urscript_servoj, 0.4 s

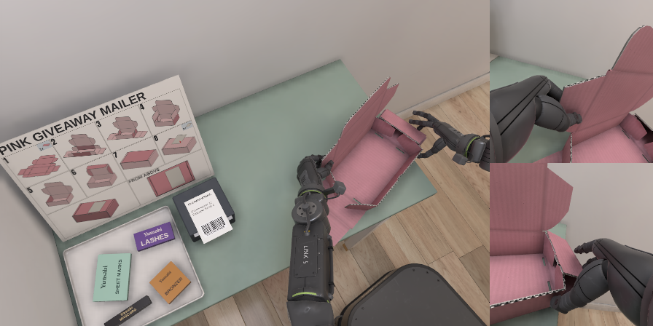R joints 10 38 -41 119 -7 -64 92, 488 -145 836, 35 35 -87, 87 -46 16, 81, tips 14 3 104, 18 99 100, 3 122 92, -12 80 101, -24 87 86. L joints 69 51 -100 92 10 1 137, 571 115 895, 3 -87 -50, -100 -6 5, 0, tips 13 -33 104, 18 -42 105, 4 -43 105, -10 -41 102, -23 -41 92. Torso joints 734. Base. Camera 372 501 1738, 34 -24 -91, -58 -81 0
servoj([0.1737, 0.6630, -0.7173, 2.0810, -0.1260, -1.1199, 1.6004]) # right
rq_move(0) # right
set_thumb([0.014, 0.003, 0.104]) # right
set_index([0.018, 0.099, 0.100]) # right
set_middle([0.003, 0.122, 0.092]) # right
set_ring([-0.012, 0.080, 0.101]) # right
set_little([-0.024, 0.087, 0.086]) # right
servoj([1.1972, 0.8950, -1.7479, 1.6016, 0.1813, 0.0219, 2.3831]) # left
rq_move(255) # left
set_thumb([0.013, -0.033, 0.104]) # left
set_index([0.018, -0.042, 0.105]) # left
set_middle([0.004, -0.043, 0.105]) # left
set_ring([-0.010, -0.041, 0.102]) # left
set_little([-0.023, -0.041, 0.092]) # left
set_torso([0.734])
set_base([0.000, 0.000, 0.0000])

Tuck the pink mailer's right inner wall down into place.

servoj([0.2081, 0.7258, -0.7682, 2.0374, -0.1077, -0.8938, 1.5394]) # right
set_thumb([0.014, -0.003, 0.104]) # right
set_ring([-0.007, 0.067, 0.103]) # right
set_little([-0.024, 0.088, 0.086]) # right
servoj([1.1920, 0.8841, -1.7489, 1.5898, 0.1815, 0.0240, 2.3830]) # left
set_thumb([0.014, -0.068, 0.083]) # left
set_index([0.015, -0.016, 0.089]) # left
set_middle([0.004, -0.040, 0.104]) # left
set_ring([-0.010, -0.037, 0.100]) # left
set_little([-0.023, -0.040, 0.092]) # left
set_torso([0.733])
set_base([0.000, 0.000, 0.0002])
